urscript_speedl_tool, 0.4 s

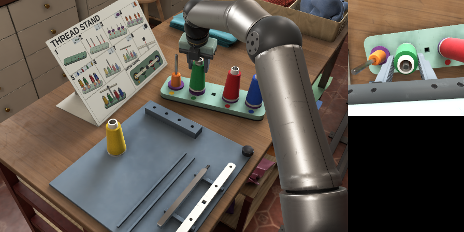R 92 635 925, 10 97 23, 93 -1 -37, 43. Base. Camera 762, 1 68 73, 100 -1 0

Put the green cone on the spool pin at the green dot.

speedl(in_tool([-0.005, 0.000, 0.017, 0.00, 0.00, 0.00]), a=5)
rq_move(178)
set_base([0.000, 0.000, 0.000])
